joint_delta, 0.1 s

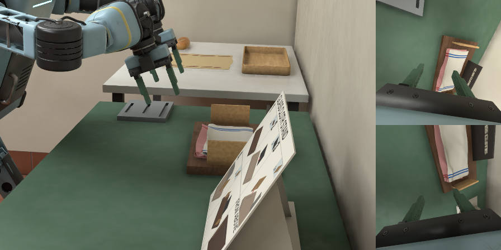R joints 103 39 -82 115 65 -90 -15, 509 -154 186, 37 -1 -93, 93 -1 37, 70. L joints 103 28 -82 112 64 -93 -10, 498 82 194, 38 -1 -93, 93 -2 38, 70. Torso joints 452. Base. Camera 702 -1733 579, -7 96 -29, 100 9 3

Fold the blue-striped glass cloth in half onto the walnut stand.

done
